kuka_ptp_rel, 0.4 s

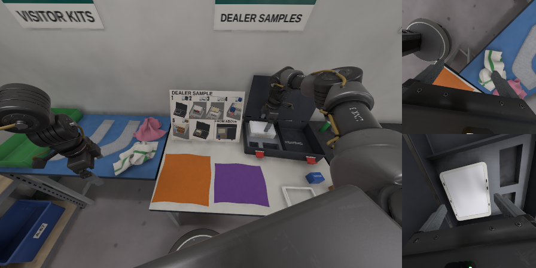R joints 93 45 -123 50 -66 21 34, 583 -566 100, 1 0 -100, -91 43 -1, 110. L joints 111 38 -116 118 -71 8 87, 469 270 202, 0 0 -100, 99 17 0, 110. Torso joints 772. Base. Head -17 48. Camera 125 -23 666, 64 -20 -75, -29 -96 0

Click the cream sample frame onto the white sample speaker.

R: PTP_REL {A1 3.03, A2 14.62, A3 5.26, A4 27.05, A5 -2.21, A6 -13.13, A7 8.29}
L: PTP_REL {A1 -0.01, A2 0.06, A3 -0.02, A4 -0.03, A5 0.01, A6 0.00, A7 -0.08}
